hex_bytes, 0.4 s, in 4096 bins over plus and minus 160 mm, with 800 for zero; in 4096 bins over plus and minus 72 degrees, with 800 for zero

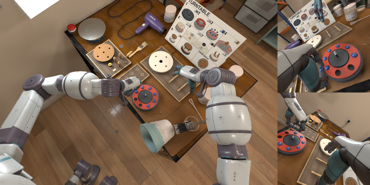R 238 792 345, 0 100 0, -61 0 80, 119, tips 21 -14 151, 30 130 153, 6 130 154. L -43 888 332, 0 100 0, -72 0 -70, 6, tips 24 -39 133, 27 -75 135, 9 -54 84. Base. Camera 1695, -1 94 34, 100 1 0

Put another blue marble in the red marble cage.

8008008008008008000008008008008008008008008008009828EF82A8027FF7A2FFF800800800800800800800800800800800800
